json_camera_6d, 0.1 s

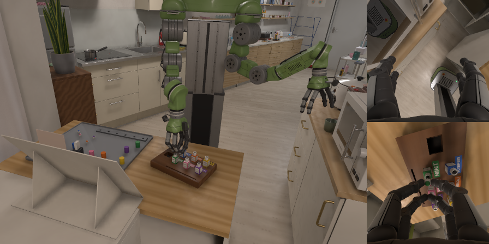R -20 117 1059, 3 94 35, 71 -27 65, 10, tips 19 -13 146, 18 13 146, -18 5 147, -18 -7 147. L 621 -66 1157, 10 95 29, -91 21 -36, 126, tips 18 74 147, 18 -74 147, -18 -74 147, -18 74 147. Base. Camera 672, 4 -90 -43
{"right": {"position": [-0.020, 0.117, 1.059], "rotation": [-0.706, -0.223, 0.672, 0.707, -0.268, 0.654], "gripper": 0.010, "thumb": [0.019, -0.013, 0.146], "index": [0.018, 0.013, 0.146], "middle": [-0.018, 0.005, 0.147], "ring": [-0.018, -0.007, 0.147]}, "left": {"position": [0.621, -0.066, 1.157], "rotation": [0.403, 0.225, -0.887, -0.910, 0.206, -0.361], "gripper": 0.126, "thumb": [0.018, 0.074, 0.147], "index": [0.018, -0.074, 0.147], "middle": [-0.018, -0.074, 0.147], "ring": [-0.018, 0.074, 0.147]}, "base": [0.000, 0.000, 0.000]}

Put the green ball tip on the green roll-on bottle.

{"right": {"position": [-0.021, 0.122, 1.061], "rotation": [-0.706, -0.216, 0.674, 0.707, -0.261, 0.657], "gripper": 0.000, "thumb": [0.019, -0.008, 0.145], "index": [0.017, 0.006, 0.144], "middle": [-0.018, -0.004, 0.143], "ring": [-0.018, 0.002, 0.143]}, "left": {"position": [0.621, -0.066, 1.157], "rotation": [0.403, 0.225, -0.887, -0.910, 0.207, -0.360], "gripper": 0.126, "thumb": [0.018, 0.074, 0.147], "index": [0.018, -0.074, 0.147], "middle": [-0.018, -0.074, 0.147], "ring": [-0.018, 0.074, 0.147]}, "base": [0.000, 0.000, 0.000]}
